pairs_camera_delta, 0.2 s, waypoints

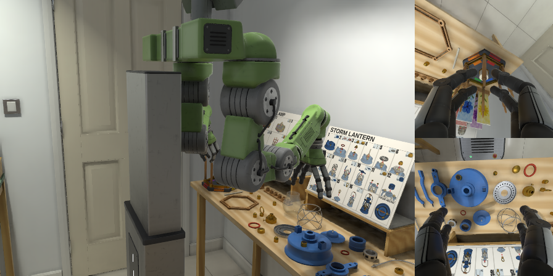R 367 178 1234, -2 98 20, -39 -19 90, 126, tips 18 -74 147, 18 74 147, -18 74 147, -18 -74 147. L 13 103 1761, 15 90 40, -79 -13 60, 24, tips 18 20 146, 18 -20 146, -18 -20 146, -18 20 146. Base. Camera 1431, 2 -98 -20

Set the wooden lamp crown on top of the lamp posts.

R: position x=+0 y=+0 z=+0 rotation rx=+0.1 ry=+0.0 rz=+0.0 | L: position x=+1 y=-12 z=-1 rotation rx=+0.0 ry=+0.3 rz=-0.1 thumb thumb_x=+0 thumb_y=+0 thumb_z=+0 index index_x=+0 index_y=+0 index_z=+0 middle middle_x=+0 middle_y=+0 middle_z=+0 ring ring_x=+0 ring_y=+1 ring_z=+0 | base forward=+0 left=+0 turn_left=+0.0
